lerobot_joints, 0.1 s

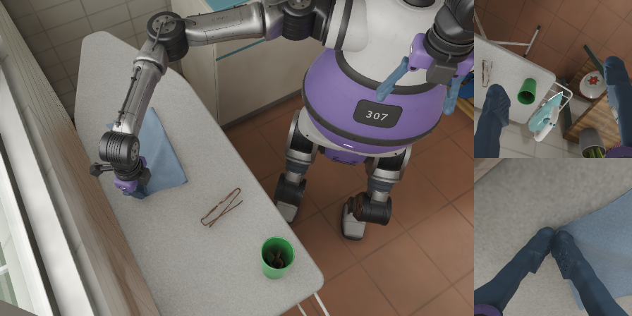R joints 81 69 -87 72 89 -83 -85, 503 -565 900, 0 0 -100, -100 4 0, 0. L joints 146 6 -105 75 -35 98 -114, 376 -10 1295, 0 0 -100, 0 100 0, 100. Torso joints 233. Camera 891 -199 1829, -51 -13 -85, -25 97 0
{"right_j1.pos": 80.6, "right_j2.pos": 69.0, "right_j3.pos": -87.4, "right_j4.pos": 71.9, "right_j5.pos": 88.7, "right_j6.pos": -83.0, "right_j7.pos": -85.1, "right_grip.pos": 0, "left_j1.pos": 145.9, "left_j2.pos": 5.7, "left_j3.pos": -104.9, "left_j4.pos": 75.2, "left_j5.pos": -34.6, "left_j6.pos": 98.3, "left_j7.pos": -113.8, "left_grip.pos": 100, "t1.pos": 233.1}

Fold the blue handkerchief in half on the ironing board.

{"right_j1.pos": 80.6, "right_j2.pos": 69.1, "right_j3.pos": -87.4, "right_j4.pos": 72.0, "right_j5.pos": 88.7, "right_j6.pos": -83.0, "right_j7.pos": -85.1, "right_grip.pos": 40, "left_j1.pos": 145.9, "left_j2.pos": 5.6, "left_j3.pos": -104.9, "left_j4.pos": 75.2, "left_j5.pos": -34.6, "left_j6.pos": 98.3, "left_j7.pos": -113.8, "left_grip.pos": 100, "t1.pos": 233.1}
